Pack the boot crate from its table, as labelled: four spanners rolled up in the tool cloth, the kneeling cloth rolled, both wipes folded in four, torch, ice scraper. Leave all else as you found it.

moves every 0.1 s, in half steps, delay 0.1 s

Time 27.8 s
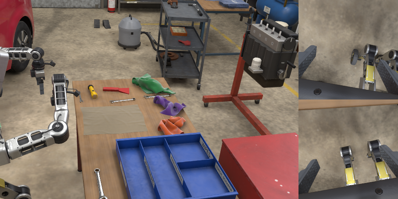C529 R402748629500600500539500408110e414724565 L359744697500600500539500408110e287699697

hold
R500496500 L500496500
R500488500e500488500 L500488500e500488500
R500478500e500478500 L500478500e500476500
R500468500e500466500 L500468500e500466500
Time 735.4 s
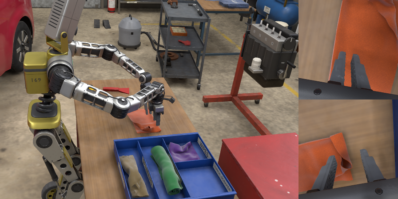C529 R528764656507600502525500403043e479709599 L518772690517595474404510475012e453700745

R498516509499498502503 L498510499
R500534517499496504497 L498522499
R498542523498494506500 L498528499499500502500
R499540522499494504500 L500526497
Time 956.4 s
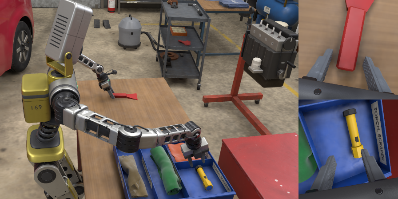C529 R570749554527594521593469520046e492688509 L460781755546588505511500401056e383689727

hold
L499498502500500500493
hold
L500500500500500500493
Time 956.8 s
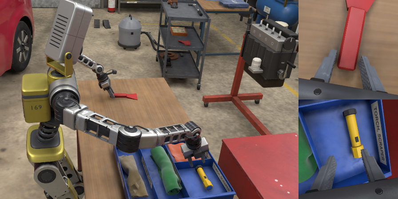C529 R570749554527594521593469520046e492688509 L460780755546588505511500401042e383688727

L500500500
L500500500500500500493
hold
L500498500500500500493
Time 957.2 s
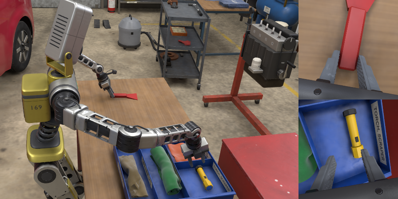C529 R570749554527594521593469520046e492688509 L460780755546588505511500401032e382688727

L501484498
L504468498501500498493
L508462493501502498500
L509462487501506498500
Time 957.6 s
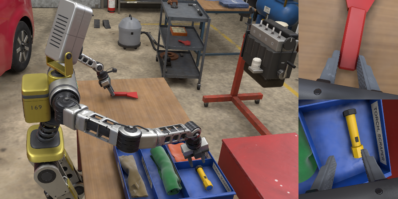C529 R570749554527594521593469520046e492688509 L460776755547588506511501401031e381688726

L509464484500506500500
L506468485500506500500
L505480489
L502492497
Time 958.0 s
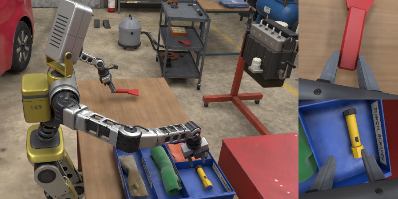C529 R570749554527594521593469520046e492688509 L462769752547588504507501400031e377687726

hold
hold
R479480519496500505505 L511484478498512499500
R457460538494500508504 L521470458498526499500
R449450549493502510500 L525464449500530500500
